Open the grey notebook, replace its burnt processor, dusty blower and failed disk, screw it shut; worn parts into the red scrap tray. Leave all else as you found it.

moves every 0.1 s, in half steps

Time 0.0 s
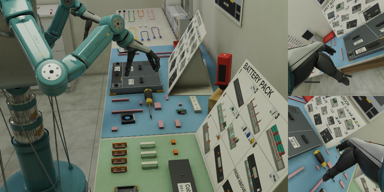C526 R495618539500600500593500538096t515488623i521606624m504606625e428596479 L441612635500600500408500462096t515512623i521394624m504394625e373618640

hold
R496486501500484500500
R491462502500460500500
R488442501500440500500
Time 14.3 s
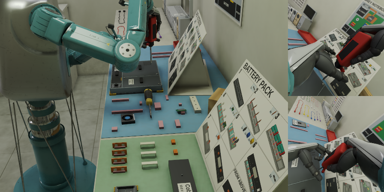C526 R507598601499599510559492580035t516514624i521564626m505565626e483596520 L506611601580512441441500419062t515506625i515401626m506457574e399640644

hold
hold
L506502508e507498512
L512502516e514496525
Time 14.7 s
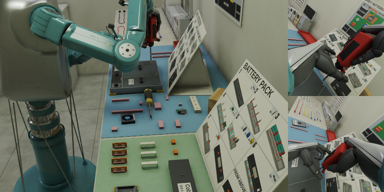C526 R507598601499599510559492580035t516514624i521564626m505565626e483596520 L507611602580512441441500419062t515506625i515401626m506457574e399640645

L514502519e517494530
L513500518e516494528
L513500518e514494522
L513500518t501496501e509496516
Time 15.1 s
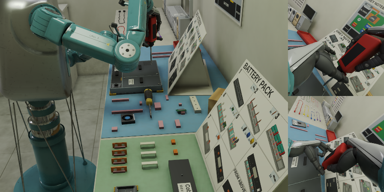C526 R508598601499599511559492580035t516515624i521565626m505565626e483596520 L509611606580512441441500419065t515509624i515401626m506457574e403639650

L508500511t500497500e505498506
L501498504t500495501e501500504
L478498484t500492502e498502507
L451496472t500492502e485506506
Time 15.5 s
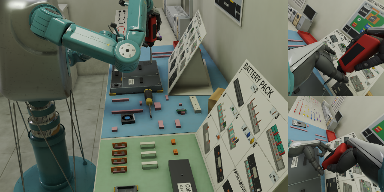C526 R507598601499599511559492580035t516514624i521565626m505565626e483596520 L507611604580512441441500419062t515506624i515401626m506457574e403639652

L432494499500502500500e464510529
R494496505498496501500 L425492544502508503500t500501500e453508568
R473498530498480501500 L429494578512524513500e460492620
R448500557500462500500 L436494588524542525500
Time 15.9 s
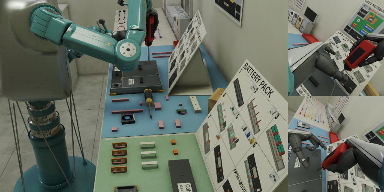C526 R504598605497599510551493586035t516514624i521565626m505565626e484596522 L492610614572521434432500426061t515505625i515401626m506457574e395640665

R429500576500448500500 L443494588533554528500
R422498583500442500500 L447494582539558528500
R422498586500440500500t502542486 L448494581542560526500
R420500587500440500500 L450494580544560522500
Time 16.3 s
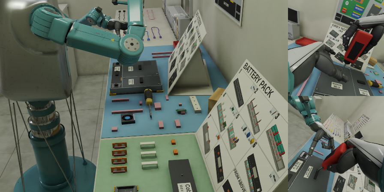C526 R488598622494600508511493599035t516514624i521565626m505565626e485596536 L480611630535553422408501460062t515505625i515401626m506457574e394617704

R422500586500442500500 L452496583543558518500
R426502578501446502500e498476571 L453494585544558512500
R442508559501458502500e497480550 L453492585545558506500
R462516539500474500500e494494532 L451492579547558502500
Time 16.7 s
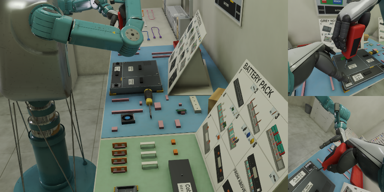C526 R474600637491599505477493597035t515514624i521564626m505565626e485593551 L469612648501578437400501500062t515505625i515401626m506457574e386591720

R482520519500488500500 L449492576548560497500
R494520505 L446494575547560492500
L445496576545560486500
L444500575542560483500
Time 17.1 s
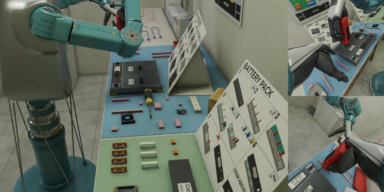C526 R472603638491599504474493596035t515514624i521564626m505565626e484594553 L457612665487594469409501541062t515505625i515401626m506457574e380583723

L444500572542558479500
R500498500 L446502571539556476500
L454500562530548477500
L464500549521536482500
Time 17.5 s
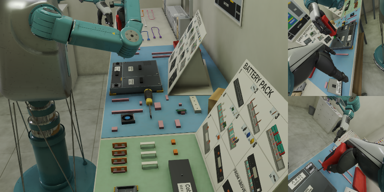C526 R472603638491599505474493596035t515514624i521564626m505565626e484594553 L447612680498600497430501572062t515505625i515401626m506457574e368576724

L480500527512520489500
hold
hold
hold
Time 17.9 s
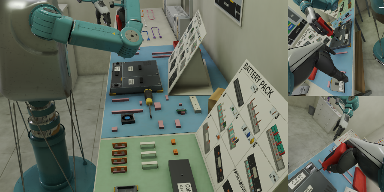C526 R472603638491599505474493596035t515514624i521564626m505565626e484594553 L445612683501600500434501575062t515505625i515401626m506457574e364574724

hold
R500502500504498499500
R500506500507500500500
R500510500506500501500
R500512500
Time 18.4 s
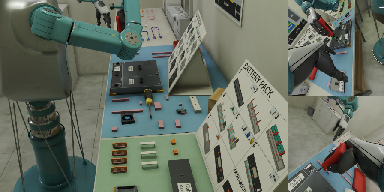C526 R472605639491599508473490596035t515514624i521564626m505565626e483597552 L445612683501600500434501575062t515505625i515401626m506457574e364574724

R500510500
R500508500
R498504501t504542486i499471487
R498502501
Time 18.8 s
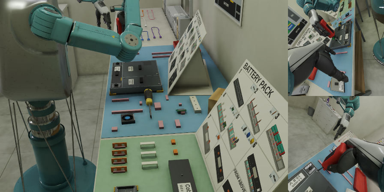C526 R472607639491599508473490596035t515514624i521564626m505565626e483598551 L445612683501600500434501575062t515505625i515401626m506457574e364574724

hold
R499500498
hold
hold
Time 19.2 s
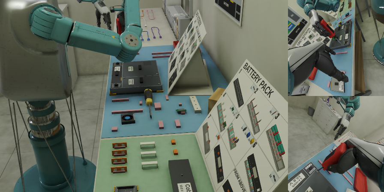C526 R472607639491599508473490596035t515514624i521564626m505565626e483598551 L445612683501600500434501575062t515505625i515401626m506457574e364574724

hold
R500500500
R500506500
R500512500
R500514500
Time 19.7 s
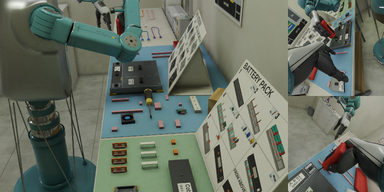C526 R472608639491599509473489596035t515514624i521564626m505565626e482599551 L445612683501600500434501575062t515505625i515401626m506457574e364574724

R500516500
hold
Rt505542486
R500514500
